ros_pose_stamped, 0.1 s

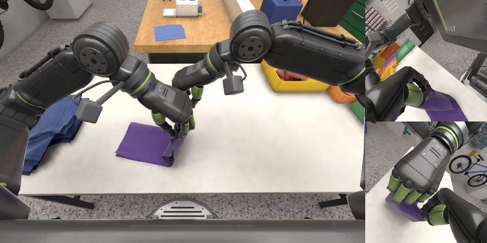R 377 -12 177, 0 0 -100, 20 98 0, 0, tips 15 39 125, 21 51 126, 3 51 126, -12 47 122, -28 49 109. L 287 19 183, -1 -3 -100, 20 98 -3, 0, tips 16 -42 122, 21 -56 125, 4 -56 125, -12 -52 122, -27 -53 110. Base. Head 0 55. Camera 94 0 510, 57 0 -82, 0 -100 0
right_pose: {position: {x: 0.3774, y: -0.0120, z: 0.1769}, orientation: {x: 0.101, y: 0.995, z: 0.000, w: 0.002}}
right_gripper: {position: 0.0000}
right_thumb: {thumb_x: 0.0154, thumb_y: 0.0391, thumb_z: 0.1253}
right_index: {index_x: 0.0214, index_y: 0.0512, index_z: 0.1259}
right_middle: {middle_x: 0.0034, middle_y: 0.0513, middle_z: 0.1260}
right_ring: {ring_x: -0.0124, ring_y: 0.0472, ring_z: 0.1218}
right_little: {little_x: -0.0275, little_y: 0.0492, little_z: 0.1093}
left_pose: {position: {x: 0.2872, y: 0.0186, z: 0.1832}, orientation: {x: -0.099, y: -0.995, z: 0.015, w: 0.005}}
left_gripper: {position: 0.0000}
left_thumb: {thumb_x: 0.0164, thumb_y: -0.0421, thumb_z: 0.1221}
left_index: {index_x: 0.0210, index_y: -0.0555, index_z: 0.1249}
left_middle: {middle_x: 0.0039, middle_y: -0.0564, middle_z: 0.1245}
left_ring: {ring_x: -0.0124, ring_y: -0.0520, ring_z: 0.1219}
left_little: {little_x: -0.0275, little_y: -0.0531, little_z: 0.1095}
base: {forward: 0.0000, left: 0.0000, turn_left: 0.000}
head: {pan: -0.001, tilt: 0.961}

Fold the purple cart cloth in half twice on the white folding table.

right_pose: {position: {x: 0.3764, y: -0.0165, z: 0.1644}, orientation: {x: 0.101, y: 0.995, z: 0.000, w: 0.002}}
right_gripper: {position: 0.0002}
right_thumb: {thumb_x: 0.0174, thumb_y: 0.0606, thumb_z: 0.1166}
right_index: {index_x: 0.0198, index_y: 0.0384, index_z: 0.1210}
right_middle: {middle_x: 0.0042, middle_y: 0.0446, middle_z: 0.1227}
right_ring: {ring_x: -0.0124, ring_y: 0.0474, ring_z: 0.1217}
right_little: {little_x: -0.0271, little_y: 0.0499, little_z: 0.1092}
left_pose: {position: {x: 0.2856, y: 0.0131, z: 0.1698}, orientation: {x: -0.100, y: -0.995, z: 0.008, w: 0.002}}
left_thumb: {thumb_x: 0.0173, thumb_y: -0.0530, thumb_z: 0.1178}
left_index: {index_x: 0.0209, index_y: -0.0476, index_z: 0.1214}
left_middle: {middle_x: 0.0042, middle_y: -0.0524, middle_z: 0.1227}
left_ring: {ring_x: -0.0124, ring_y: -0.0518, ring_z: 0.1218}
left_little: {little_x: -0.0276, little_y: -0.0530, little_z: 0.1095}
base: {forward: -0.0001, left: 0.0000, turn_left: 0.000}
